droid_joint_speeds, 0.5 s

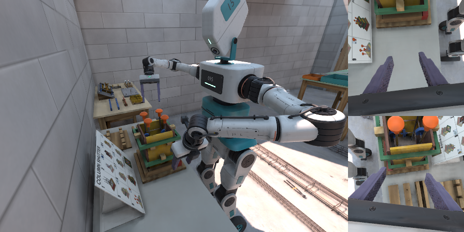R joints 99 77 -85 112 115 -80 -40, 419 -266 1076, 12 46 -88, 97 -24 0, 90. L joints 94 70 -100 110 108 -66 -48, 428 241 960, 5 -42 -91, -99 -12 0, 60. Torso joints 401. Base. Camera 632 719 1439, -32 -84 -44, -93 37 -3

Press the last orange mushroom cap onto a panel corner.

[-0.08, 0.10, -0.01, -0.10, 0.05, 0.02, -0.24, 0.29, 0.00, 0.00, 0.00, 0.00, 0.00, 0.00, 0.00, 0.53, 0.000, 0.000, 0.000, 0.000]
